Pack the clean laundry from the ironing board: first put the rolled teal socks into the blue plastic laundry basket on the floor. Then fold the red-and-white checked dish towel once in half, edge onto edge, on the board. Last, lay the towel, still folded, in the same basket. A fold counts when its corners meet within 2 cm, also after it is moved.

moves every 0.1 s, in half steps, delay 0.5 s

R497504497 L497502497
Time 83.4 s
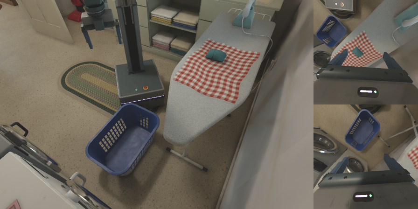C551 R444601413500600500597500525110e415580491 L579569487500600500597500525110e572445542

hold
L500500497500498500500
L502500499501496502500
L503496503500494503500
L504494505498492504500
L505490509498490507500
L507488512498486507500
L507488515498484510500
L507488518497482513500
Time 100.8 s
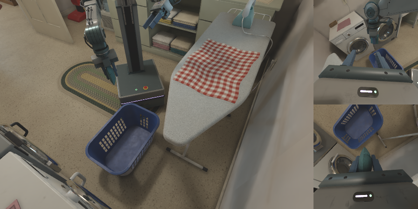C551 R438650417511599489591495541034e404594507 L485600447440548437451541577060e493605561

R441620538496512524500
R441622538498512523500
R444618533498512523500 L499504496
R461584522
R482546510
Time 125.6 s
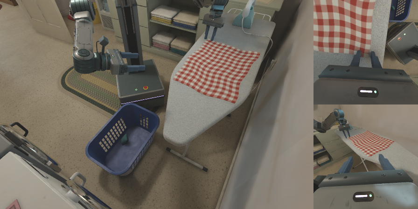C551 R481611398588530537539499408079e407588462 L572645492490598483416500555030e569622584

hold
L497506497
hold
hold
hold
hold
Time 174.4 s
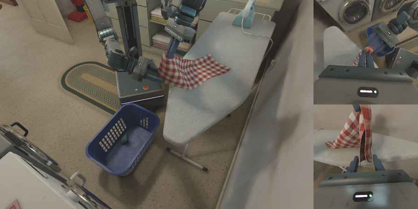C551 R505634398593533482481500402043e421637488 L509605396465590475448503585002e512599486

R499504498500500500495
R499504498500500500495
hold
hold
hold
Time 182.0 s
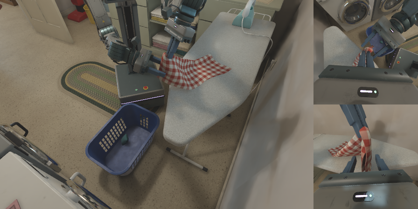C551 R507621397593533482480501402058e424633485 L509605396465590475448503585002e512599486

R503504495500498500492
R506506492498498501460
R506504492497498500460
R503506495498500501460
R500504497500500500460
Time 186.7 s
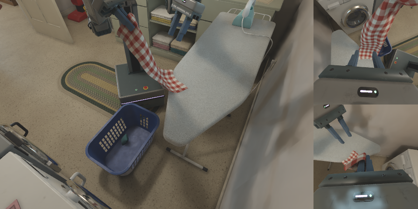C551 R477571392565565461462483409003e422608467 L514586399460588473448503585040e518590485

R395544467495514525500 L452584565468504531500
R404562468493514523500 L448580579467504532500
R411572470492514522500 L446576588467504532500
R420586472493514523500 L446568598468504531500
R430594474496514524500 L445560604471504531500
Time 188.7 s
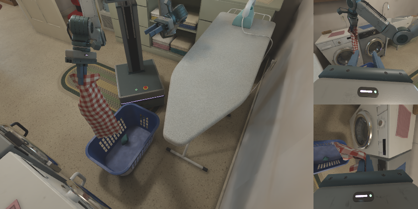C551 R420624375486580441457442431003e406632477 L483617462421519442446521581040e509666558

R470614486499514524500 L497504497
R476590489500510518500
R486554493
hold
hold
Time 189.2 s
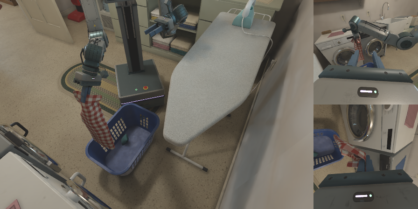C551 R413649373467575443461434436003e406639484 L483617462420519442446521581040e509666558

hold
hold
hold
hold
hold
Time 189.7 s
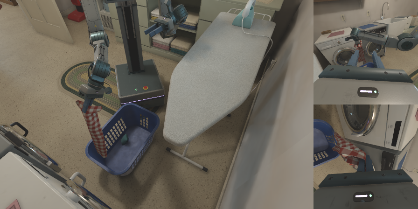C551 R410662371456571445464430438003e407641485 L483617462420519442446521582040e509666558

hold
hold
hold
hold
hold
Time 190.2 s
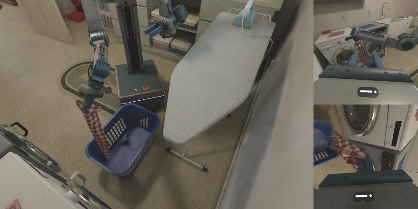C551 R410662371456571445464430438003e407641485 L483617462420519442446521582040e509666558

hold
hold
hold
hold
hold
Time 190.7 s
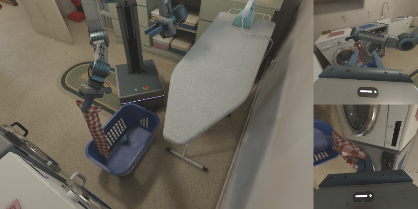C551 R410662371456571445464430438003e407641485 L483617462420519442446521582040e509666558

hold
hold
hold
hold
hold
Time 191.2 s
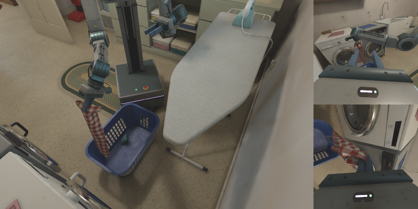C551 R410662371456571445464430438003e407641485 L483617462420519442446521582040e509666558

hold
hold
hold
hold
hold
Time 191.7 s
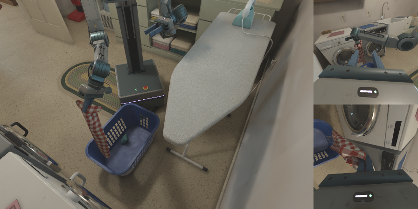C551 R410662371456571445464430438003e407641485 L483617462420519442446521582040e509666558

hold
hold
hold
hold
hold
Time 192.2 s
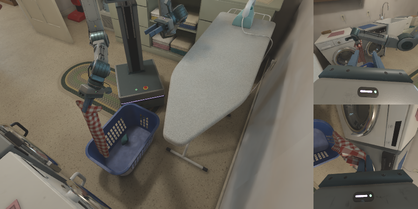C551 R410662371456571445464430438003e407641485 L483617462420519442446521582040e509666558

R500504497502500499500
R499506498512500493500
R500506500524500485500
R501504502532498479500
R503504503535498477500
R503504503535498477500
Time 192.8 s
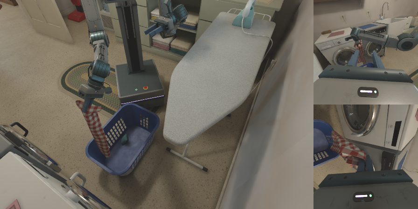C551 R410662371456571445464430438003e407641485 L483617462420519442446521582040e509666558

R503504503536500478500
R504502502538500477500
R504504502537498475500
R501504502537498475500
R503504503535498477500
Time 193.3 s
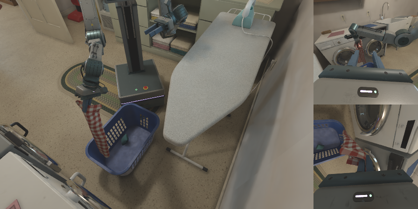C551 R410662372466585459457448426003e404636479 L483617462420519442446521582040e509666558

R501502502535500477500
R503502500534500478500
R502502499526500484500
hold
hold
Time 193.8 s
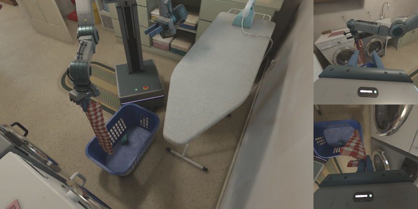C551 R411662373483597484451478416003e400624469 L483617462420519442446521582040e509666558

hold
hold
hold
R501506494
R499508493
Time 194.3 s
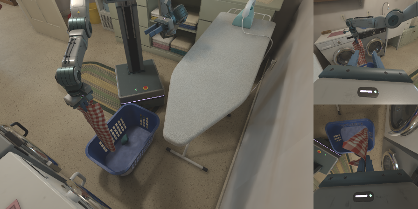C551 R411662374495600503450500413003e397608460 L483617462420519442446521582040e509666558

hold
R499506493
hold
hold
hold
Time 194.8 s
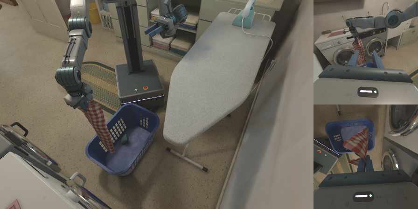C551 R411662374495600503450500413003e397608460 L483617462420519442446521582040e509666558

hold
hold
hold
hold
R492504481494500502500
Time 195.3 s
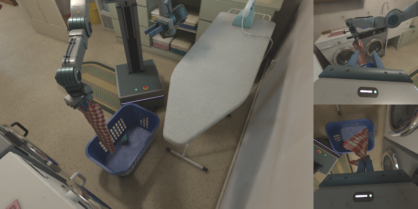C551 R411662374495600503450500413003e397608460 L483617462420519442446521582040e509666558

R483502467485500504500
R477502456482500507500
R476502458482500507500
R482504468488500504500
hold
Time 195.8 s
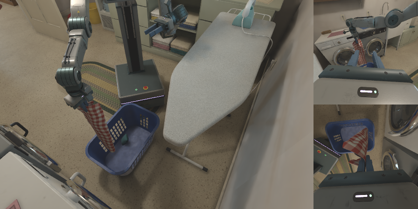C551 R411662374494600502450499413003e397608460 L483617462420519442446521582040e509666558

hold
R499504493498500501500
hold
hold
hold
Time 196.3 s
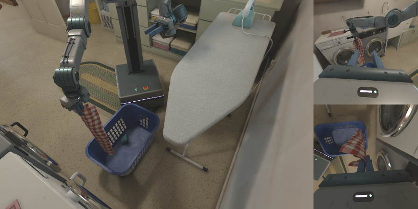C551 R407662368491599492450488414003e396607459 L483617462420519442446521582040e509666558

R501508494 L497504497
R501512494 L497508497
R501518494e505524506 L497516497e524512511
R498524494e505534506 L499524496e525522508
R498534494e505544506 L499532496e526532507
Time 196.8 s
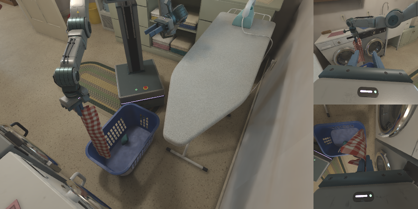C551 R407662367490599490450487414003e396608460 L483617462420519442446521582040e509666558

R499540493e505548506 L499538496e525538508
R501548494e505554506 L497546497e523544509
R501556494e505558506 L497554497e523548512
R501562494e505560506 L497560497e521550516
R499564493e505560506 L497562497e521550516
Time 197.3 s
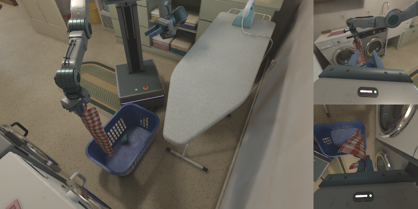C551 R407664367490599490450487414003e396610460 L483619462420519442446521581040e509668558

R499562493e505560506 L497560497e521550514
R499556493e505562506 L499554498e522550511
R501556494e505562506 L499554498e523550509
R499556496e505562506 L499554498e523550509
R499554496e505562506 L497552497e522550508
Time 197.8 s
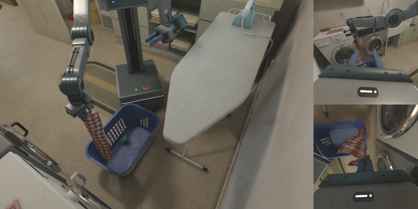C551 R407675367490599491450487414003e396619460 L483630462420519442446521582040e509677559

R499554493e504560505 L497552497e522550508
R499554493e504560505 L497554497e522550508
R501554494e504560505 L497554497e522550508
R501552494e505562506 L497552497e522550508
R499556496e505562506 L499552498e522550508
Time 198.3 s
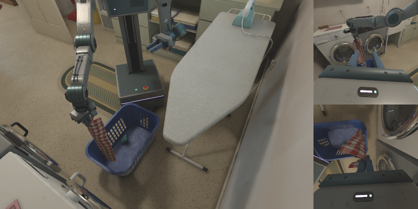C551 R407687367490599491450487414003e397630460 L483642462420519442446521582040e509689560

R499556496e504560505 L499552498e522550508
R499556496e504560505 L499552498e522550508
R501554494e504560505 L497552497e521550506
R501556494e504560505 L497556497e519550508
R501556494e504560505 L499556496e519550508
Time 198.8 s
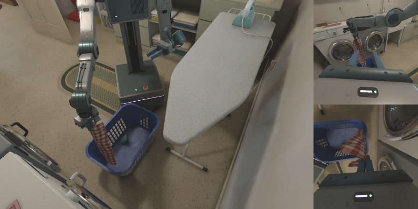C551 R407699367490599490450487414003e397644460 L483654462420519442446521582040e509702560

R499556496e504560505 L499554496e520550509
R499554496e504558505 L499552498e521548506
R499554496e504558505 L499550498e519548508
R499554496e504556505 L499552498e519548508
R501554494e504556505 L497552497e519548508
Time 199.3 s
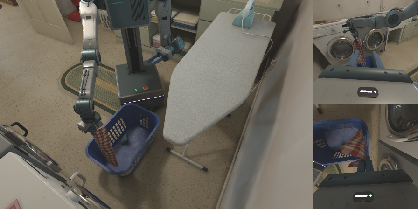C551 R407709367490599491450487414003e397653460 L483664462420519442446521582040e509711560

R501552494e504558505 L497552497e518548506
R501552494e504558505 L497550497e519550505
R499554496e504560505 L499552498e519550508
R499554496e504558505 L499552498e519550508
R499556496e504558505 L499554498e519550508
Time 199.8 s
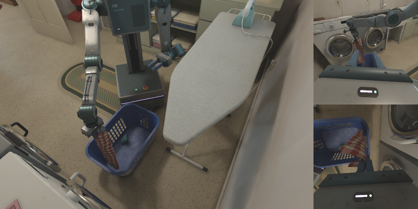C551 R407720367490599491450487414003e397664460 L483675462420519442446521581040e509722560

R499556496e504558505 L499554498e518550506
R499556496e504558505 L499554498e518550506
R499556496e504558505 L497554497e518550506
R501554494e504558505 L497552497e517550505
R502554496e504558505 L497552497e517550505
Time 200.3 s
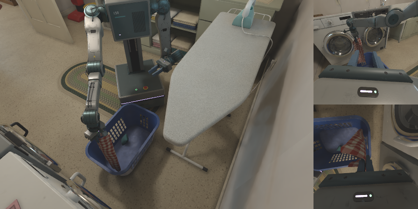C551 R407731367490599491450487414003e397675460 L483686462420519442446521581040e509733560

R502554496e504558505 L499552498e518550506
R500554497e504558505 L499552498e518550506
R499554496e503558503 L499552498e518550506
R499556496e503558503 L499552498e517550505
R499556496e503556503 L500554497e517550505
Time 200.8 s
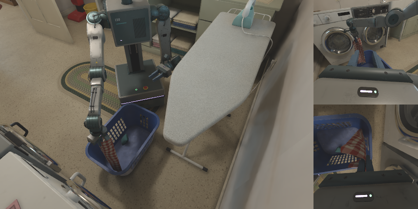C551 R407742367490599490450487414003e397686460 L483697462420519442446521582040e509744560

R499552496e503556503 L500550497e517548505
R499546496e503556503 L499546498e517546502
R500538497e503552503 L499538498e517544496
R500532497e503542503 L499530498e517534499
R502522496e503528503 L499520498e516522500
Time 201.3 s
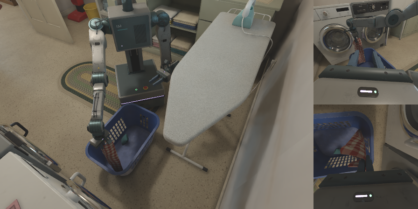C551 R407754367490599491450487414003e397699460 L483709462420519442446521581040e510757560

R501514494 L499512498
hold
hold
hold
R500506497
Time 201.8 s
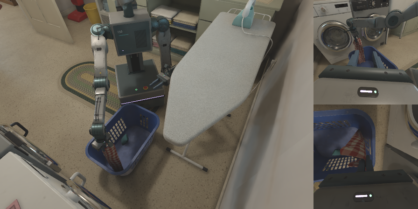C551 R407761367490599491450487414003e397709460 L483716462420519442446521581040e510766559

hold
R500518500
R503540503502500499500
R507564512503500497500
R515576524503500495500
R522578536503498495500
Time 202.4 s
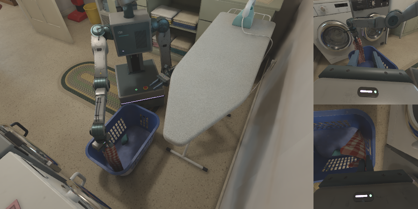C551 R407762367490599491450487414003e397709460 L483717462420519442446521581040e510766559

R528578547503498495500
R534578555505500493500
R539578564505500491500
R541576570507500489500
R544576575507500489500
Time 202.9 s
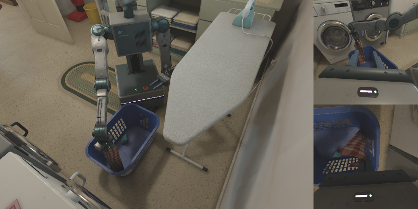C551 R409773371492599492450489414003e397715463 L483717462420519442446521582040e510766559

R546576579508500491500
R546576579508500491500
R547576580507500489500
R547578580508500488500
R546580581508500488500
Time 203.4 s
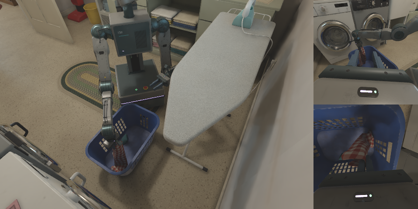C551 R417787384498600495450495413003e398729472 L483717462420519442446521582040e510766559

R547580580508500488500
R547580580507500489500
R545578577507500489500
R544580575508500491500
R544580573508500491500
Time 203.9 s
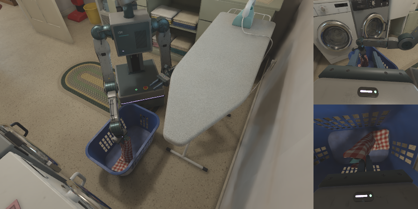C551 R427803402505600500450503413003e400744487 L483717462420519442446521582040e510766559

R544582573505500491500
R543582571505502491500
R538580569505502491500
R537574561506500492500
R534570555505500493500
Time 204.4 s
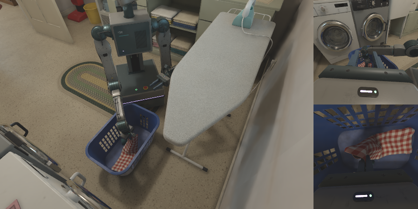C551 R437820419513599506450511414003e403753500 L483717462420519442446521582040e510766559

R530570550505500493500
R524560542
R515536524502500496500
hold
hold
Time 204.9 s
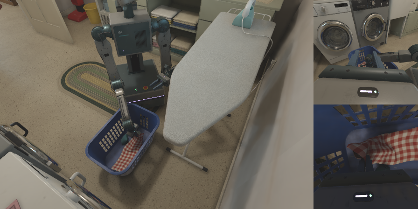C551 R446836434519598510451518415003e406757509 L483717462420519442446521582040e510766559

hold
hold
hold
R501504502
hold
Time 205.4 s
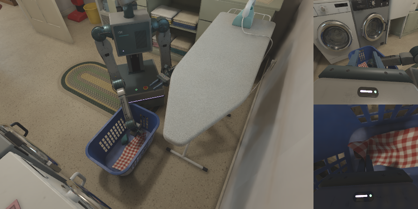C551 R450845441522597511451521415003e408758512 L483717462420519442446521582040e510766559

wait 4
L505514509511502494500
L511526522521504485500
L515534531528506480500
L518536534529506479500
L518536534532508479500
L517534533529506479500
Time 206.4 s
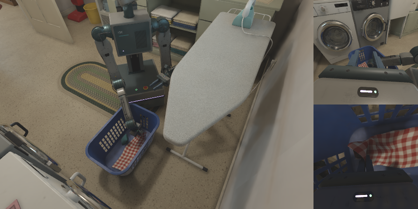C551 R450844441522597511451521415003e408758512 L483717462420519442446521582040e510766559

L511524522521504485500
hold
hold
hold
hold
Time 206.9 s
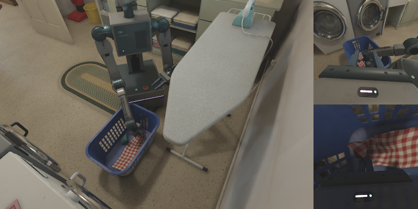C551 R450844441522597511451521415003e408758512 L486723468422539451452512587040e516765558

hold
hold
L497502500
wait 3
R504522507502500499500
R508540516503500497500
R512554521503502495500
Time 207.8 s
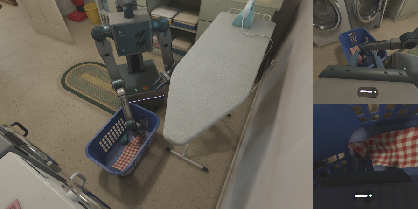C551 R450844441522597511451521415003e408758512 L488725472424548456454507588040e517764556

R511554520
R508550516502500496500
R509546514503500497500
R509544514
R507540512506500498522
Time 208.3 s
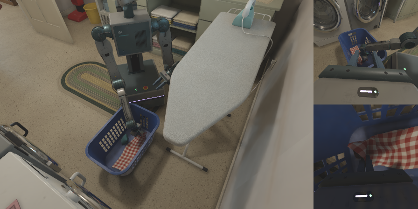C551 R451848443523597512451522415003e408758512 L488725472424548456454507588040e517764556

R505530506
hold
R502510499
hold
hold
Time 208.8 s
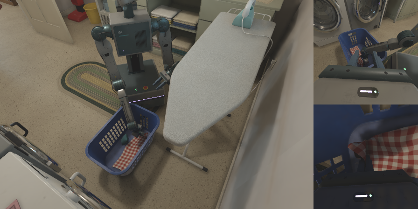C551 R453858447525596514451525416003e409755507 L488725472424548456454507588040e517764556

hold
hold
hold
hold
R503508497
